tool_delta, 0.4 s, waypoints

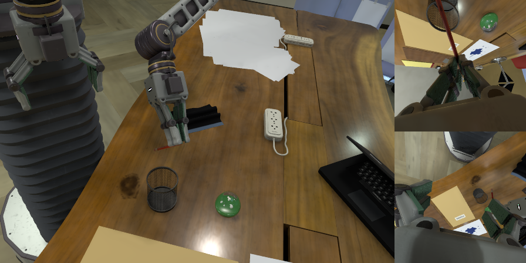R -217 349 446, 0 100 0, 84 0 54, 112. L 0 484 487, 29 66 -70, 85 16 51, 7. Camera 717, 6 69 72, 100 -9 0

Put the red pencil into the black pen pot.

R500500500500500500500 L475468501515477522493
